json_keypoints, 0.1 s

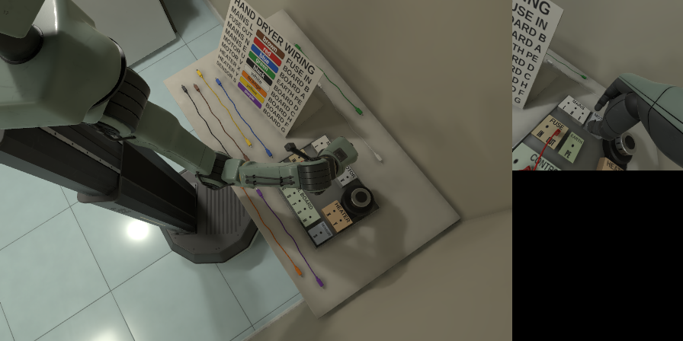R 550 -10 1040, -7 9 -99, 81 59 0, 14, tips 20 33 148, 20 79 150, 8 52 89, -14 49 80. Base. Camera 396 -329 2045, -7 28 -96, 100 -3 -8
{"arm": {"points": [558.7, -21.5, 1159.4, 536.1, -20.5, 1040.3, 563.5, -0.4, 1040.2], "thumb": [19.6, 32.8, 148.4], "index": [20.5, 79.2, 149.9], "middle": [7.8, 52.4, 89.4], "ring": [-13.6, 48.6, 79.7]}, "base": [0.0, 0.0, 0.000]}

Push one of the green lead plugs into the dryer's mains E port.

{"arm": {"points": [572.8, 35.3, 1157.6, 566.9, 14.2, 1038.3, 591.9, 37.8, 1037.9], "thumb": [19.8, 32.6, 148.3], "index": [20.3, 79.8, 149.9], "middle": [7.7, 52.4, 89.3], "ring": [-13.6, 48.8, 79.7]}, "base": [-0.1, 0.0, 0.000]}
